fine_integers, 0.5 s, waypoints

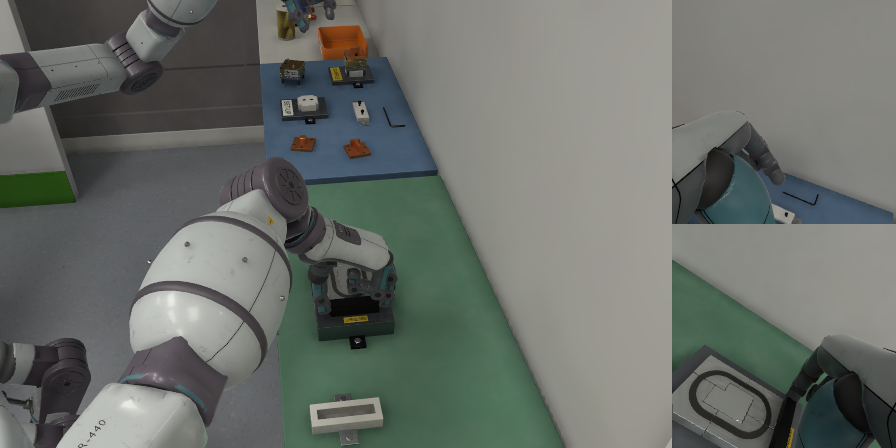R 654 -327 55, 2 1 -100, 97 -25 1, 45, tips 20 13 153, 20 102 154, 9 55 79. L 809 241 270, 24 -42 -87, -90 -44 -3, 34, tips 21 -21 153, 21 -95 154, 8 -55 93. Camera 392 -910 718, 29 72 -63, 93 -37 0
65380,-32738,5545,24828,19198,323,4510,2026,1299,15325,2049,10159,15435,872,5540,7910,80856,24117,26963,23964,-15047,6453,3402,2110,-2060,15280,2150,-9543,15410,838,-5461,9289

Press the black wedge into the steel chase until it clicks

65384,-32735,5545,24823,19215,295,3056,2328,4214,14920,2450,7255,15036,875,5542,7899,80879,24151,26972,23968,-15046,6438,3416,2104,-2047,15280,2158,-9608,15407,862,-5468,9258
